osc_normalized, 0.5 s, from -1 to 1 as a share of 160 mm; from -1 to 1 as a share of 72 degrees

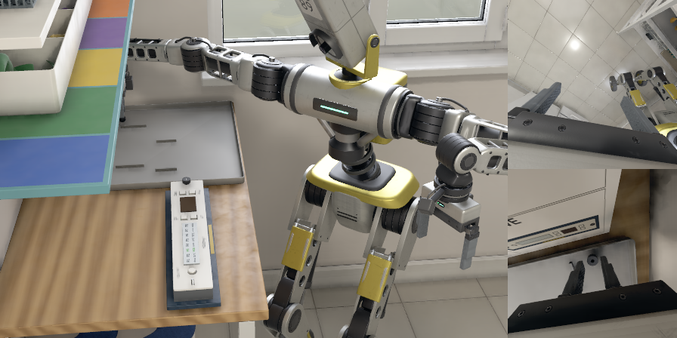R 17 -796 40, 0 0 -100, -79 -62 0, 30. L 358 380 199, 0 0 -100, -42 -91 0, 110. Base. Camera 1553 739 1075, -72 -48 -51, -56 83 -1

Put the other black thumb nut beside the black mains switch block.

[-0.001, 0.001, -0.095, 0.000, 0.000, 0.000, 0.46, 0.000, 0.000, 0.000, 0.000, 0.000, 0.000, -1.00, 0.000, 0.000, 0.000]
